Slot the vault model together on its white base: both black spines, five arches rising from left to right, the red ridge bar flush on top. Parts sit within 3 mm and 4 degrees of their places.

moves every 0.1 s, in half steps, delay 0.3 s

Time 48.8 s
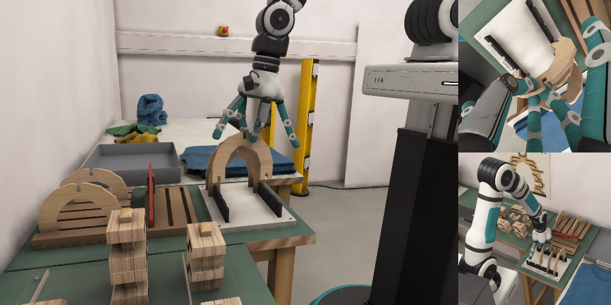C515 R515535421485599498476499597002t500492645i589471645m505507646r494507646l402468641e580388431

R500498502m481474473r516479481
R498498502
hold
hold
R500510502
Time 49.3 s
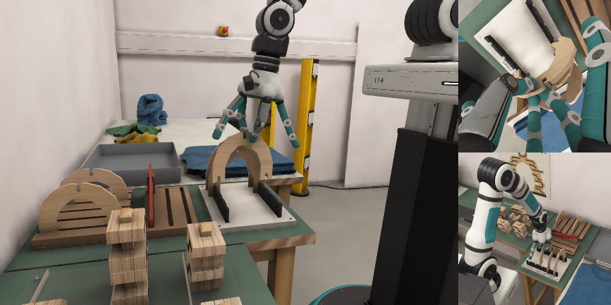C515 R514535421485599498476499597002t500492645i589471645m505507646r494507646l402468641e580388431

R501524504
R501528504
R500526502
R500522502500500500500t499529476m481473472r516480481
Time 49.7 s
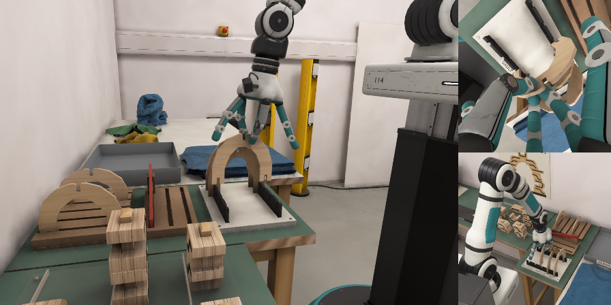C515 R514537421485599498476499597001t500492645i589471645m505507646r494507646l402468641e579389430

R502518502
R502514502
R502514502
R502516502
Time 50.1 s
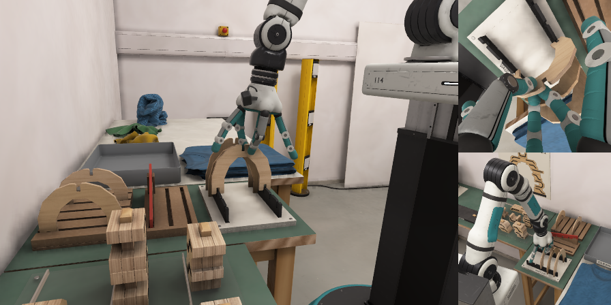C515 R514543421485599498476499597001t500492645i589471645m505507646r494507646l402468641e574392430

R502518500
R500514500
R500508502
hold
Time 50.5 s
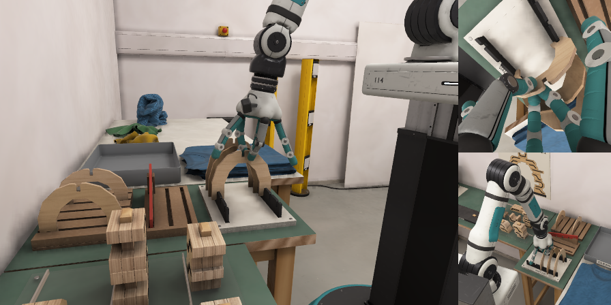C515 R514547421485599498476499597001t500492645i589471645m505507646r494507646l402468641e571394429

R502500502
Rt499529477m480473471r516480482
hold
R502500502t499523483m484478479r512485487l499500499
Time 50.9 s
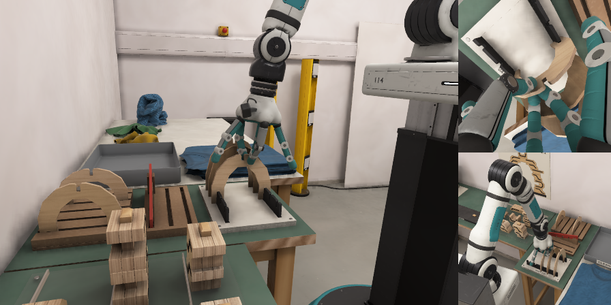C515 R514549421485599498476499597001t500492645i589471645m505507646r494507646l402468641e569396429

Rt500508495m494492494r504495496l499500500
Rt500499500m501500500r500501500
hold
Rm500500499r500500499
Rt500500499m500500499r500500499l501500501
Rt500498499m501502499r499502499l500500501
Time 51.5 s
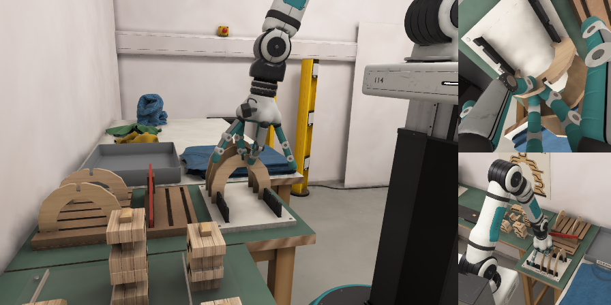C515 R514548421485599498476499597004t500490646i589471645m506508647r493508646l403468642e569396429

Rt500496499r498502500l501500501
Rm501502500l501500500
Rt500498500i506498497m501502500r499502500l497499498
Rt500499501i514495492m501502500l492497494
Ri516495491m501502500r500501500l487496490
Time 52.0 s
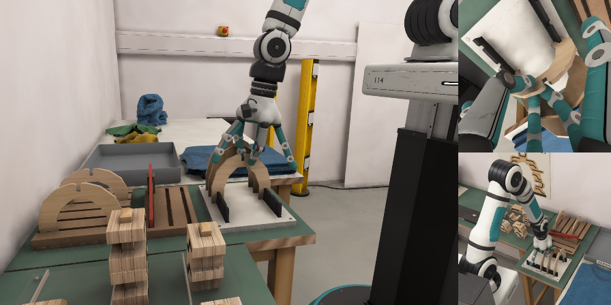C515 R514549421485599498476499597009t500487645i589471645m508510646r492510646l402468641e569396429

Rt500499501i515495490r500501501
Ri511497491
Ri506498495l493498494
R500496502i504499496
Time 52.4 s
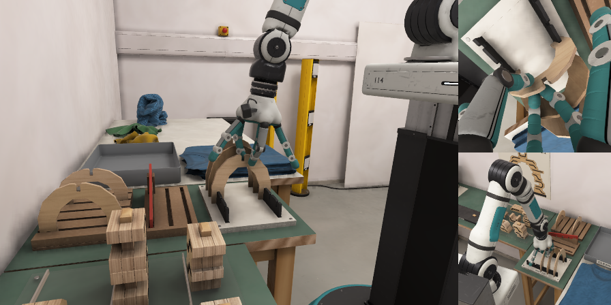C515 R514549421485599498476499597014t500485646i600467639m509512646r491512646l397466638e569396429

R500480502l496499496
R498464498i504499496l498499498
R482456491i502499498
R463456482
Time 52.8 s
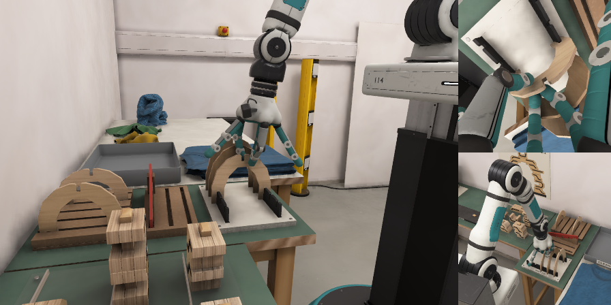C515 R514549421485599498476499597015t500485646i609464633m509513646r491513647l390464632e569396429

R436464468
R418472459t500498501i504499496m501502501r499502500
R409480454500500498500
R405484453t500498500
